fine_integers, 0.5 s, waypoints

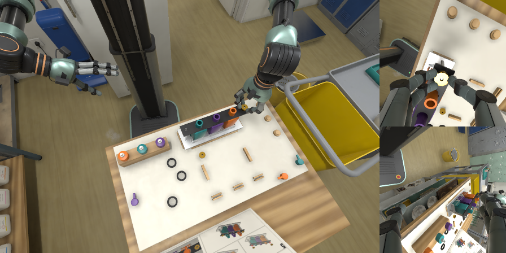R 188 -76 196, -3 76 -65, 1 65 76, 126, tips 0 -75 146, 12 74 147, -12 74 147. L 326 407 147, 0 0 -100, 84 55 0, 16, tips 0 17 145, 12 -18 147, -12 -15 146. Base. Camera 590 126 692, -37 11 -92, 17 98 5
18829,-7606,19572,75,-28247,-12939,12610,0,-7494,14556,1151,7371,14671,-1151,7372,14670,32579,40715,14739,-14924,-27614,-33,1611,0,1694,14549,1151,-1752,14662,-1152,-1502,14614,0,0,0

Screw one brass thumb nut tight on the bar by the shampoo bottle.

18800,-7584,19576,79,-28251,-12939,12610,0,-7487,14560,1152,7360,14675,-1151,7360,14675,32449,40667,14739,-24410,-19780,5,116,0,729,14187,1152,-813,14346,-1151,-849,14334,-8,0,3
